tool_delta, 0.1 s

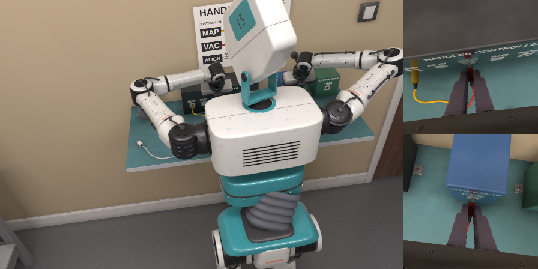R 340 914 1318, -5 90 43, 100 0 10, 11. L -12 914 1281, -4 90 43, 99 0 10, 11. Base. Camera 1823, -6 65 76, 100 9 0

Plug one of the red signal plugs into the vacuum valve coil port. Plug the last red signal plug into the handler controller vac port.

R508501503500501499489 L508500503500501500489 B500500500
